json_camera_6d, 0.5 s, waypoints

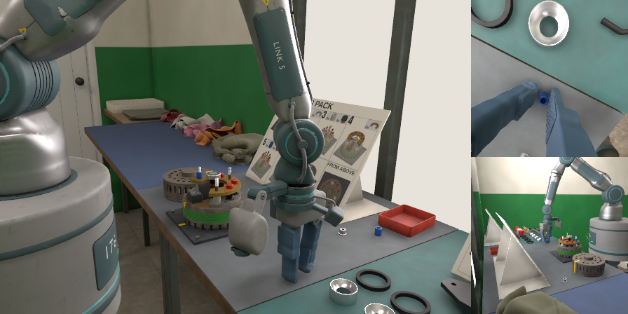R 102 209 674, 0 96 27, -77 18 -62, 20. Camera 399, 0 -96 -27
{"arm": {"position": [0.102, 0.209, 0.674], "rotation": [0.641, 0.204, -0.740, -0.768, 0.175, -0.617], "gripper": 0.020}}

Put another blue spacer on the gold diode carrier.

{"arm": {"position": [0.103, 0.211, 0.674], "rotation": [0.641, 0.204, -0.740, -0.768, 0.175, -0.617], "gripper": 0.016}}
